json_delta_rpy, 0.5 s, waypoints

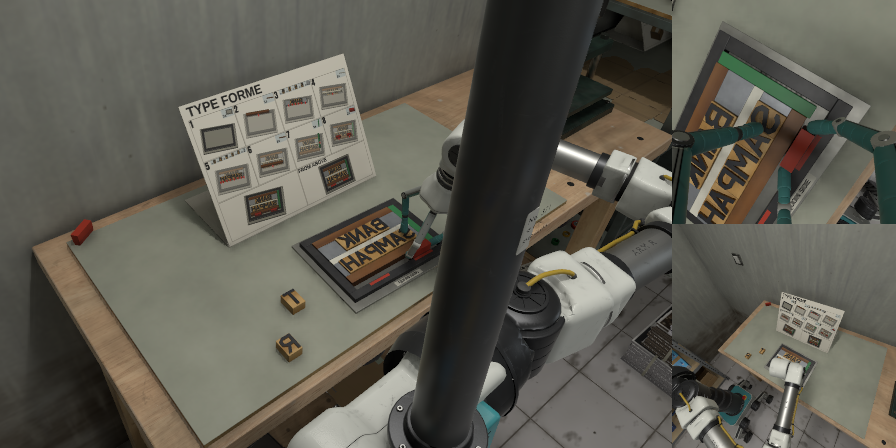R 379 -472 51, 26 -2 -97, -96 7 -26, 57, tips 0 -33 200, 32 18 200, -30 17 200. Base. Camera -118 246 854, 53 -52 -67, -66 -75 5

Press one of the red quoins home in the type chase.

{"arm": {"position": {"x": 0.0, "y": -0.8, "z": 2.3}, "grip": 0.23, "thumb": {"thumb_x": 0.0, "thumb_y": 1.8, "thumb_z": -1.0}, "index": {"index_x": -4.8, "index_y": -1.9, "index_z": -1.1}, "middle": {"middle_x": 2.5, "middle_y": -1.7, "middle_z": -1.0}}, "base": {"forward": 0.0, "left": 0.1, "turn_left": 0.0}}
